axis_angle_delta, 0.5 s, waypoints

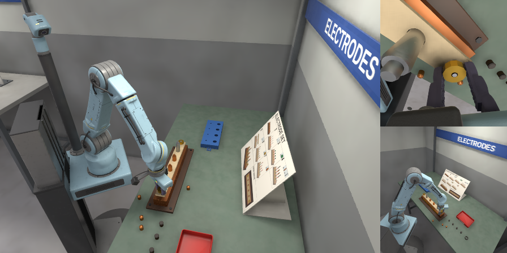R 266 -340 950, 0 0 -100, 33 -95 0, 28. Base. Camera 129 -1042 1734, 31 77 -56, 92 -38 -1

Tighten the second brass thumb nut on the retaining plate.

position: 1.5 -0.4 -0.1; rotation: 0.00 0.00 -1.00 66.4; gripper: 0.0
base: 0.0 0.0 0.0
